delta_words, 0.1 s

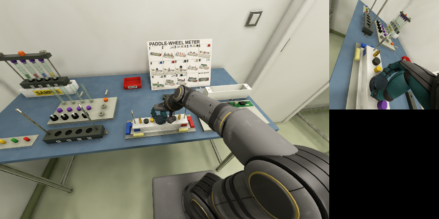R -23 464 372, 0 100 0, -82 0 57, 41, tips 16 12 105, 20 65 105, 5 65 105. Base. Head -7 47. Camera 530, 0 73 68, 100 0 0

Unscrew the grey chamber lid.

R away 2 ccw 5 open 1t498499500i499501500m500502500 B500500500
